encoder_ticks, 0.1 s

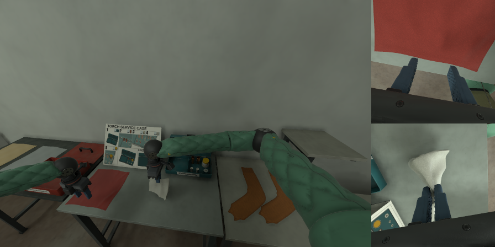R joints 78 19 -93 113 -103 88 17, 584 124 135, 0 0 -100, -98 20 0, 7. L joints 88 84 -111 122 77 -70 30, 551 509 74, 0 0 -100, -17 -98 0, 50. Torso joints 751. Camera 153 2 716, 87 -4 -49, -5 -100 0
2940,2261,988,3336,873,3048,2236,7,3046,3003,785,3431,2923,1248,2388,50,751

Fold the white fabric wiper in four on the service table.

2940,2261,988,3336,873,3047,2236,6,3046,3003,785,3430,2923,1249,2388,50,751
